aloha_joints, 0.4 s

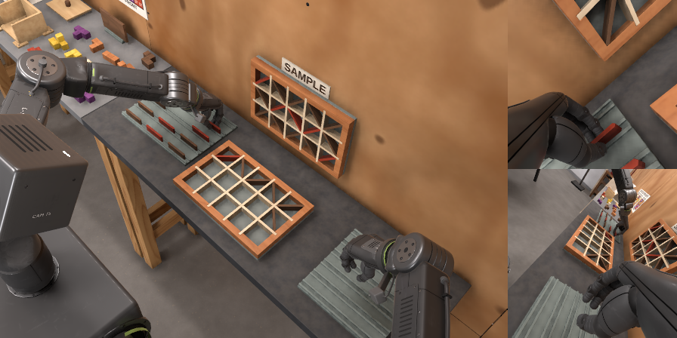R joints 96 64 -97 96 123 -65 -57, 500 -253 130, 0 0 -100, 17 99 0, 14, tips 13 26 104, 20 53 105, 5 53 105, -9 33 55, -17 33 50. L joints 97 51 -119 83 66 -38 51, 631 316 25, 0 0 -100, -100 -3 0, 5, tips 13 -29 104, 20 -47 105, 6 -47 105, -9 -34 55, -18 -33 50. Torso joints 703. Base. Camera 41 -435 995, 45 45 -78, 71 -70 0
[1.684, 0.892, -2.075, 1.456, 1.158, -0.669, 0.894, 0.06, 0.013, -0.029, 0.104, 0.020, -0.047, 0.105, 0.006, -0.047, 0.105, -0.009, -0.034, 0.055, -0.018, -0.033, 0.050, 1.674, 1.125, -1.692, 1.667, 2.141, -1.139, -0.988, 0.17, 0.013, 0.026, 0.104, 0.020, 0.053, 0.105, 0.005, 0.053, 0.105, -0.009, 0.033, 0.055, -0.017, 0.033, 0.050, 0.703, 0.000, 0.000, 0.000]

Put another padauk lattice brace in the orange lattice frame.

[1.684, 0.892, -2.075, 1.456, 1.158, -0.669, 0.894, 0.00, 0.013, -0.037, 0.103, 0.020, -0.043, 0.105, 0.005, -0.043, 0.104, -0.009, -0.034, 0.054, -0.018, -0.033, 0.049, 1.674, 1.125, -1.692, 1.667, 2.141, -1.139, -0.988, 0.18, 0.013, 0.026, 0.104, 0.019, 0.052, 0.105, 0.005, 0.053, 0.105, -0.009, 0.033, 0.055, -0.018, 0.033, 0.050, 0.703, 0.000, 0.000, 0.000]
